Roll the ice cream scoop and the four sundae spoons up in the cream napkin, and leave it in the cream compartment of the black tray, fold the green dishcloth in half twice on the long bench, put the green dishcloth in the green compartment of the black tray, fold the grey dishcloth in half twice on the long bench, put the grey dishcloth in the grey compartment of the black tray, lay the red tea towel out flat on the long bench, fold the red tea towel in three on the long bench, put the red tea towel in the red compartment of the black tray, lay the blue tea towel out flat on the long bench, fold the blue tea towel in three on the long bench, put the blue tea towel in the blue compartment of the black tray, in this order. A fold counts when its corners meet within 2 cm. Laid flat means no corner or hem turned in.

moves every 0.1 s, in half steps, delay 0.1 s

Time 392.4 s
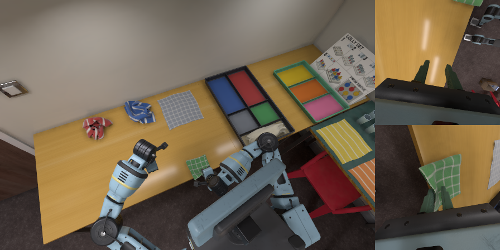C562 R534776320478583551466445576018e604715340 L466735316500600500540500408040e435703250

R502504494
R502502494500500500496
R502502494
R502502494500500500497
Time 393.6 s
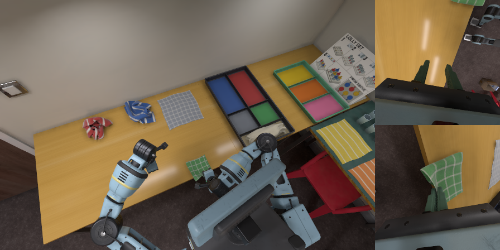C562 R535777318477583551467444576003e603716340 L466735316500600500540500408040e435703250

R494468515
R492458521
R493456523
R494456526
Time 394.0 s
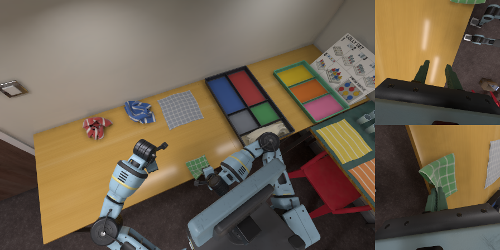C562 R533771321478583551466444576003e605713340 L466735316500600500540500408040e435703250

R494456526498500499500
R494454526
R496456526496500499500
R497458529496500499500
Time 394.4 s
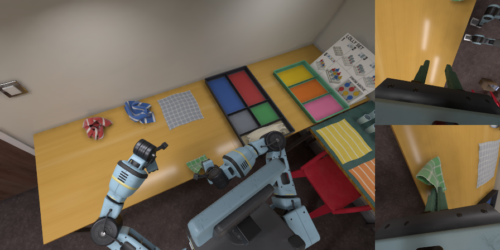C562 R532762326478584550466445577003e609708339 L466735316500600500540500408040e435703250

R498462532496500499500e519476495
R498462532e515480495
R499460530496500499500e512486496
R499458530496500499500e514486497
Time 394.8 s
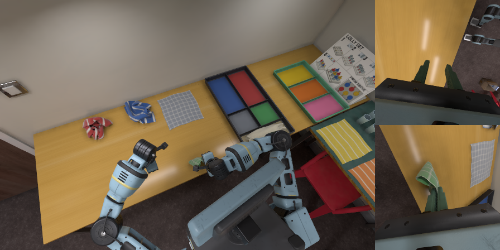C562 R532753333479585548465448578003e613704339 L466735316500600500540500408040e435703250

R501460530496500499500e514488497
R505462532496500499500e514490497
R507464531496500499500e517486496
R512464530496500499500
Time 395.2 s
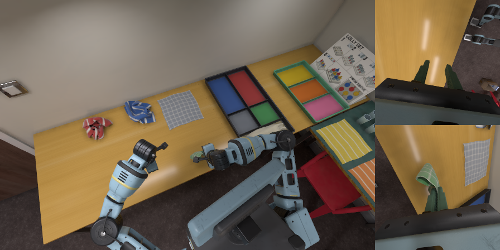C562 R532744339480587545465451580003e616701338 L466735316500600500540500408040e435703250

R514464531496500499500
R514464531496500499500
R514462531497500497500
R514464529497500497500
